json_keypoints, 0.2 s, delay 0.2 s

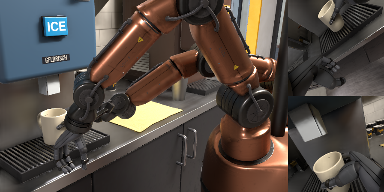R 518 432 104, 32 88 -35, 94 -34 0, 72, tips 12 -1 105, 17 84 105, 3 83 105, -11 82 102. L 315 513 63, -25 -8 -97, -92 -30 26, 27, tips 13 -19 105, 18 -59 106, 3 -60 105, -10 -60 102. Camera -223 900 446, 61 -74 -29, -77 -64 1
{"right": {"points": [480.3, 326.6, 145.9, 475.1, 448.0, 104.0, 561.4, 416.8, 103.6], "thumb": [12.1, -1.1, 105.4], "index": [17.2, 83.5, 105.4], "middle": [3.1, 83.0, 105.5], "ring": [-10.7, 81.7, 101.9]}, "left": {"points": [345.2, 522.2, 178.9, 293.6, 505.4, 69.3, 337.1, 519.8, 56.9], "thumb": [12.7, -19.5, 104.7], "index": [17.6, -59.3, 105.5], "middle": [3.5, -59.6, 105.3], "ring": [-10.5, -60.0, 102.2]}}

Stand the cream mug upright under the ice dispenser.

{"right": {"points": [482.8, 325.4, 133.5, 484.8, 444.3, 91.8, 557.1, 418.1, 91.5], "thumb": [15.4, 46.0, 98.3], "index": [17.3, 54.6, 106.3], "middle": [3.3, 70.5, 105.3], "ring": [-10.4, 74.5, 102.7]}, "left": {"points": [345.0, 521.7, 179.3, 293.6, 505.0, 69.6, 336.8, 519.3, 57.3], "thumb": [12.7, -19.2, 104.7], "index": [17.6, -59.4, 105.5], "middle": [3.5, -59.5, 105.3], "ring": [-10.5, -59.9, 102.3]}}
